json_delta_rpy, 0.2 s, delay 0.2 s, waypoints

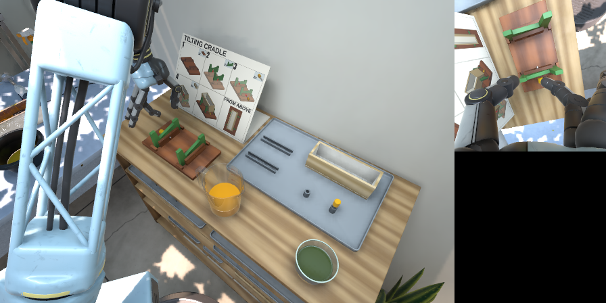R 707 -201 171, -16 -12 -98, -29 95 -7, 41, tips 0 -33 176, 30 125 157, 0 31 178, -30 124 158. Base. Camera -10 -265 756, 62 -13 -78, -25 -97 -4

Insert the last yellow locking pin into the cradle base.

{"arm": {"position": {"x": -83.8, "y": -92.9, "z": 14.1}, "rotation": {"roll": 0.6, "pitch": -12.5, "yaw": -20.9}, "thumb": {"thumb_x": 0.0, "thumb_y": -0.2, "thumb_z": 0.2}, "index": {"index_x": 0.0, "index_y": -0.7, "index_z": -0.1}, "middle": {"middle_x": 0.0, "middle_y": -0.1, "middle_z": 0.0}, "ring": {"ring_x": 0.0, "ring_y": 1.4, "ring_z": -0.5}}, "base": {"forward": 0.3, "left": 0.0, "turn_left": 0.0}}
